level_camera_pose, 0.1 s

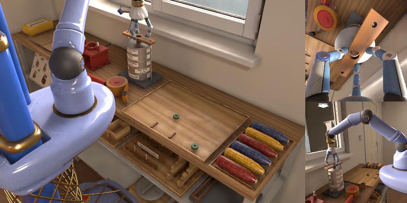R -76 606 1385, 0 100 0, 67 0 74, 51, tips 0 -31 147, 29 18 147, -29 19 147. Base. Camera 1591, -1 59 81, 100 2 0
R481652596500600500567500574051t500500500i500500500m500500500 B500500500

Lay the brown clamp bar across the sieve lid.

R481653596500600500567500574036t500517494i494489497m506489497
